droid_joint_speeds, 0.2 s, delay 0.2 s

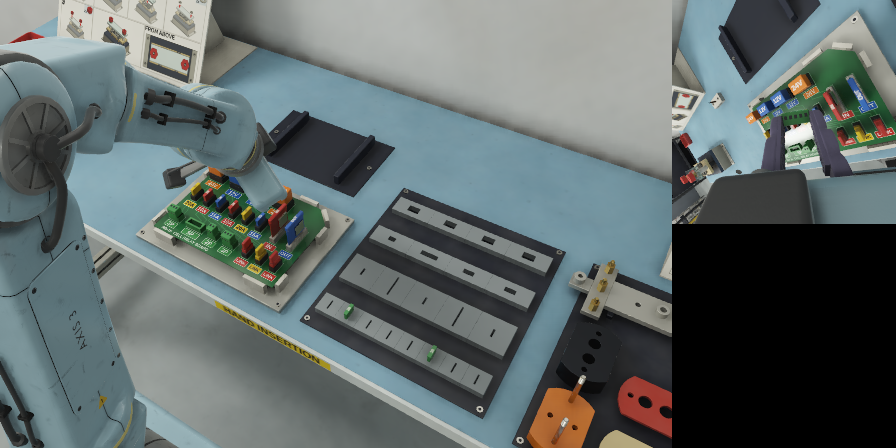R joints -1 4 15 130 6 14 31, 470 127 128, 51 21 -83, -35 -84 -42, 26. Torso joints 425. Camera 12 -327 703, 55 39 -74, 53 -84 -5

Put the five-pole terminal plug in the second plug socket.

[-0.51, -0.02, -0.11, 0.08, -1.47, 0.15, 1.26, 1.00, 0.000]
